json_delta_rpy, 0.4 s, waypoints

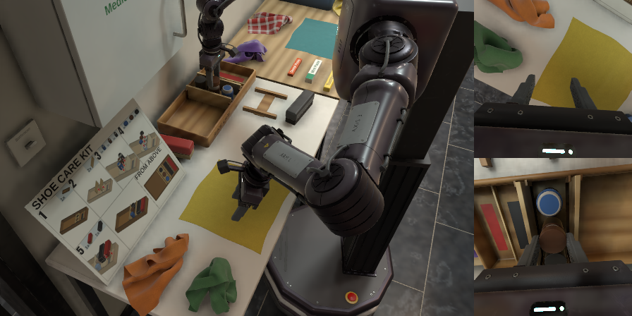R 505 -316 852, 0 0 -100, 31 95 0, 43. L 353 264 894, 34 4 -94, 10 -99 0, 59. Base. Camera 280 893 1781, 8 -67 -74, -99 -12 0

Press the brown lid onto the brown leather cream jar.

{"right": {"position": {"x": 0.1, "y": -0.5, "z": -5.1}, "grip": 0.31}, "left": {"position": {"x": 0.1, "y": 0.0, "z": -0.1}, "rotation": {"roll": -0.1, "pitch": 0.0, "yaw": 0.0}}, "base": {"forward": -0.2, "left": 0.0, "turn_left": 0.0}}
